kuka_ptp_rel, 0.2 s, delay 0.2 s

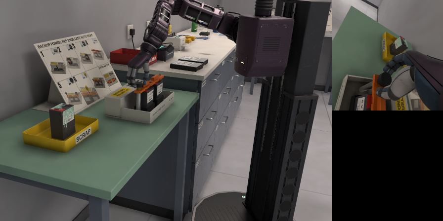R joints 113 20 -120 102 72 -43 64, 526 36 145, 0 -1 -100, 86 51 0, 35, tips 12 15 104, 20 63 105, 6 63 105, -8 35 53, -18 33 48. Torso joints 629. Base. Camera 677 1200 484, -20 -91 -35, -98 20 4

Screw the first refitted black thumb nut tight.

PTP_REL {A1 -6.41, A2 1.96, A3 8.01, A4 -6.63, A5 16.86, A6 -4.99, A7 -33.34}
GRIP(35.8)
